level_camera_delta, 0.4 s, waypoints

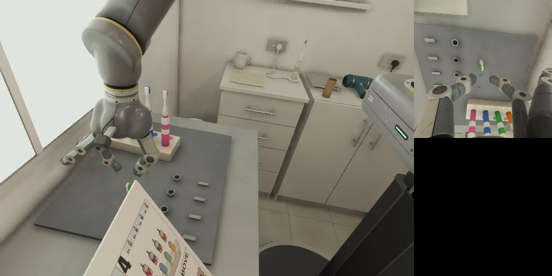R -148 383 403, -5 100 1, -99 -5 14, 26, tips 0 -26 176, 30 123 159, 0 24 178, -30 123 158. Base. Camera 523, 6 58 81, 100 -10 0

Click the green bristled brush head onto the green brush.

R504513491500506500501t500500500i500502498m500500500r500502498 B500500500
